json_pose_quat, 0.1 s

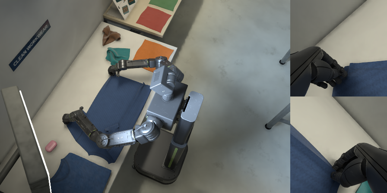R 590 -271 813, 0 0 -100, 100 0 0, 0, tips 14 34 103, 19 47 105, 4 46 105, -11 41 102, -23 42 92. L 692 232 831, 4 1 -100, -99 -16 -4, 0, tips 12 -49 101, 20 -40 105, 3 -35 103, -11 -38 102, -24 -40 92. Base. Camera -87 769 2641, 17 -46 -87, -92 -39 3
{"right": {"position": [0.590, -0.271, 0.813], "rotation": [0.002, 0.705, 0.709, 0.000], "gripper": 0.000, "thumb": [0.014, 0.034, 0.103], "index": [0.019, 0.047, 0.105], "middle": [0.004, 0.046, 0.105], "ring": [-0.011, 0.041, 0.102], "little": [-0.023, 0.042, 0.092]}, "left": {"position": [0.692, 0.232, 0.831], "rotation": [0.017, -0.760, 0.649, -0.012], "gripper": 0.000, "thumb": [0.012, -0.049, 0.101], "index": [0.020, -0.040, 0.105], "middle": [0.003, -0.035, 0.103], "ring": [-0.011, -0.038, 0.102], "little": [-0.024, -0.040, 0.092]}, "base": [0.000, 0.000, 0.000]}

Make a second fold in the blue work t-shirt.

{"right": {"position": [0.590, -0.271, 0.812], "thumb": [0.015, 0.051, 0.096], "index": [0.017, 0.035, 0.100], "middle": [0.004, 0.041, 0.103], "ring": [-0.011, 0.042, 0.102]}, "left": {"position": [0.684, 0.232, 0.832], "rotation": [0.020, -0.760, 0.650, -0.016], "thumb": [0.013, -0.037, 0.104], "index": [0.017, -0.042, 0.105], "middle": [0.003, -0.042, 0.105], "ring": [-0.011, -0.042, 0.102], "little": [-0.024, -0.044, 0.092]}}
